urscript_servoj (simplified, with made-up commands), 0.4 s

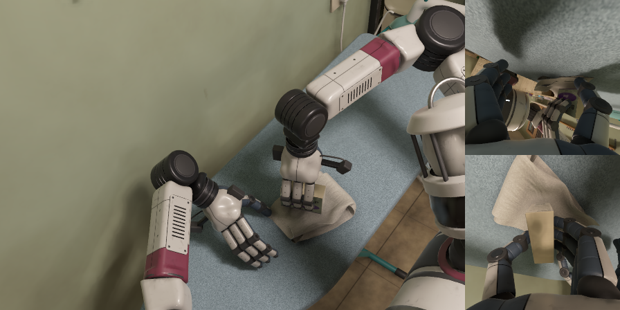R joints 143 27 81 107 -67 -87 -35, 553 -68 937, 0 0 -100, -38 92 0, 30, tips 0 -25 145, 23 23 147, 0 23 147, -23 23 146. L joints 114 22 100 73 -49 -105 -168, 568 48 910, -64 -30 -70, 59 -78 -20, 110, tips 0 65 145, 23 -63 147, 0 -63 147, -23 -63 147. Torso joints 69. Camera 191 434 1796, 49 -43 -76, -75 -65 -11
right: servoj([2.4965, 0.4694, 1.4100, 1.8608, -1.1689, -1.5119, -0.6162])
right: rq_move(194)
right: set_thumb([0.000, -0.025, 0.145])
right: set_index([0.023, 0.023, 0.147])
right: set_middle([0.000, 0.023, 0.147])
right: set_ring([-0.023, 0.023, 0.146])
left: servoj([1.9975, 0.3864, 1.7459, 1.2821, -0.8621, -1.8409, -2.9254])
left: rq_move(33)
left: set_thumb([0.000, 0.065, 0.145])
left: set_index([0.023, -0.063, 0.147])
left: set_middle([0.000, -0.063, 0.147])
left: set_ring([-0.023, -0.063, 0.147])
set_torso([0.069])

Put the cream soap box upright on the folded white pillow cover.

right: servoj([2.4971, 0.5012, 1.3978, 1.8951, -1.1765, -1.5024, -0.6181])
right: rq_move(225)
right: set_thumb([0.000, -0.016, 0.142])
right: set_index([0.023, 0.018, 0.146])
right: set_middle([0.000, 0.020, 0.146])
right: set_ring([-0.023, 0.018, 0.145])
left: servoj([1.9977, 0.3847, 1.7440, 1.2802, -0.8619, -1.8434, -2.9226])
left: rq_move(34)
left: set_thumb([0.000, 0.064, 0.145])
left: set_index([0.023, -0.063, 0.146])
